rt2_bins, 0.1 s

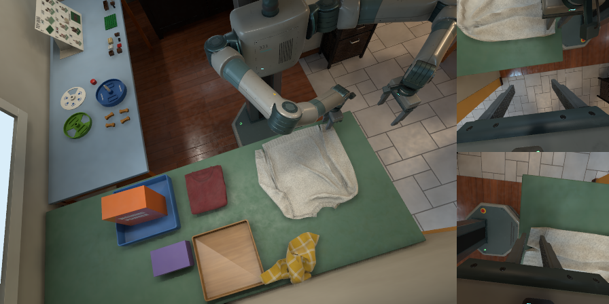R 381 190 24, 0 0 -100, 100 -4 0, 36. L 494 380 198, 0 0 -100, -100 -1 0, 100. Base. Camera 898 -292 1244, -40 -4 -91, 27 95 -16

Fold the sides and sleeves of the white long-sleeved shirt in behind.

0 128 128 127 128 128 128 183 128 128 128 128 128 128 56 128 128 128
